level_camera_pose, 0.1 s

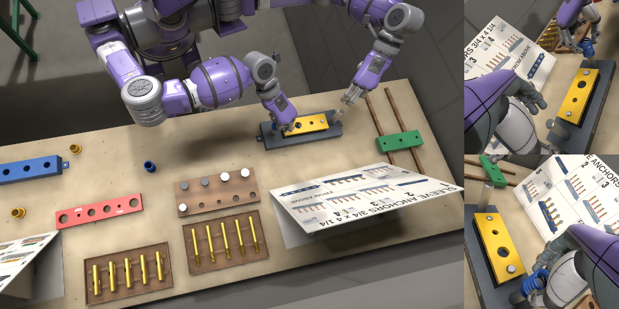R 181 790 369, 0 100 0, 76 0 -65, 24, tips 15 25 124, 24 63 125, 6 65 125, -10 43 55. L 395 734 451, 0 100 0, 44 0 90, 54, tips 15 -12 124, 24 -82 125, 6 -82 125, -10 -40 66. Base. Camera 920, 4 95 31, 100 -4 0
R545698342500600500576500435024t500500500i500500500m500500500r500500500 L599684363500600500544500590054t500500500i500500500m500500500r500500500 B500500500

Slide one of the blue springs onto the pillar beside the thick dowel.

R545702342500600500576500435009t501508498i498495499m500496499 L599684363500600500544500590055
